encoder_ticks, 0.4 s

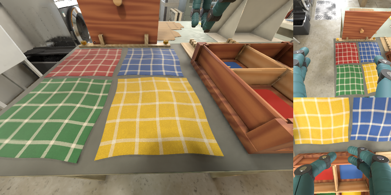R joints 110 57 -93 105 -76 75 -113, 452 -125 175, 0 0 -100, 100 2 0, 22, tips 0 -20 145, 12 19 146, -12 19 147. L joints 89 108 -25 114 -74 88 -54, 401 353 523, 71 -9 -70, -9 -100 3, 126, tips 0 75 145, 12 -74 147, -12 -74 147. Torso joints 471. Base. Head 0 48. Camera 187 0 219, 67 0 -74, 0 -100 0
3305,2694,987,3241,1184,2903,759,22,0,-20,145,12,19,146,-12,19,147,3060,3282,1767,3346,1207,3054,1437,126,0,75,145,12,-74,147,-12,-74,147,471,0,0,2048,2047,2593

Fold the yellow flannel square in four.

3311,2699,989,3246,1185,2906,762,22,0,-20,145,12,19,146,-12,19,147,3244,3143,1524,3367,1151,2983,1291,126,0,75,145,12,-74,147,-12,-74,147,468,0,0,2048,2047,2593
